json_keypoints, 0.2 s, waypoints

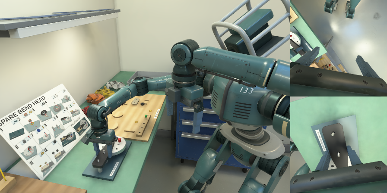R 588 -253 62, -1 0 -100, 69 -72 0, 48. L 414 46 328, 0 0 -100, 0 100 0, 110. Base. Camera 779 442 662, -46 -78 -43, -85 53 -4
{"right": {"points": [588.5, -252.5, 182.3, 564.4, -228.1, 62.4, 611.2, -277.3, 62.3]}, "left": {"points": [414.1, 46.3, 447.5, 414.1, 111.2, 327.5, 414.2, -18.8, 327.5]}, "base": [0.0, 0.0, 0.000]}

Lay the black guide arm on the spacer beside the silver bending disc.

{"right": {"points": [588.5, -252.5, 184.3, 567.9, -231.7, 64.4, 607.7, -273.7, 64.2]}, "left": {"points": [414.1, 46.6, 447.5, 414.1, 111.5, 327.4, 414.2, -18.5, 327.6]}}
